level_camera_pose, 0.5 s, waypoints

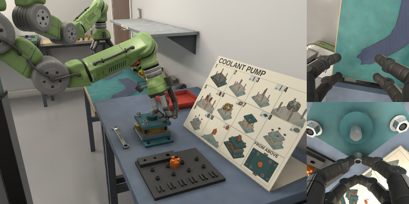R 52 389 821, 34 93 -16, 44 0 90, 6, tips 19 -10 146, 18 12 147, -18 5 145, -18 -4 145. L -280 310 1434, 0 100 0, 86 0 51, 55, tips 19 35 146, 18 -36 146, -18 -35 147, -18 35 146. Base. Camera 481, 0 38 93, 100 1 0
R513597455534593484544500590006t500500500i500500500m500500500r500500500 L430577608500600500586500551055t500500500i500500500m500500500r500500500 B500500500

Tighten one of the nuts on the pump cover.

R513597455531593479556500583000t500531480i500457470m500463472r500537471 Li500499500
